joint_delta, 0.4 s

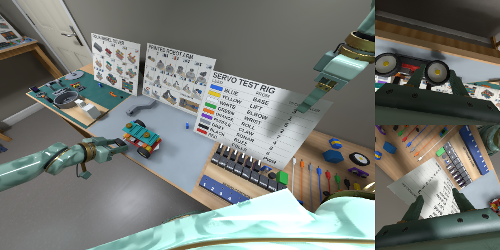R joints -28 90 62 126 -131 145 139, 308 -406 306, 0 0 -100, -38 92 0, 71. L joints 73 65 -100 116 -145 28 -156, 473 209 45, 51 -49 -71, 69 73 0, 57. Torso joints 355. Base. Camera 133 -18 535, 60 -15 -78, -24 -97 0

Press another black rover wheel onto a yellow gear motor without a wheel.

R499501499498501498500500 L502477504485500509503492 B500500500
